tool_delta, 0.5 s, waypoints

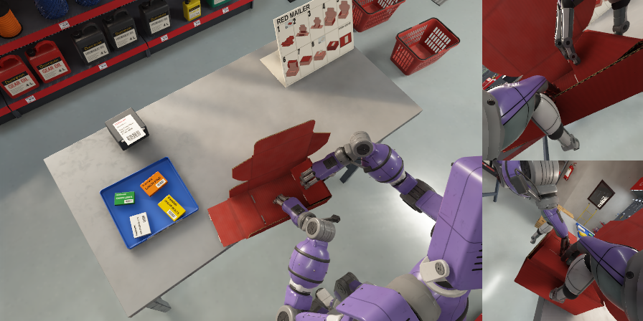R 339 1163 480, -16 99 -7, -89 -17 -41, 65, tips 15 7 124, 21 87 125, 4 88 125, -12 87 122. L 252 1224 383, -6 99 9, 53 11 -84, 96, tips 16 8 123, 21 -106 124, 4 -106 125, -13 -107 122. Base. Camera 1235, 5 90 43, 100 -6 0

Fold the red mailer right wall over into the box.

R499499506505500500499t500500500i500500500m500497499r500500500 L500505511494500500488t499500500i500500500m501517503r500500500 B500500500
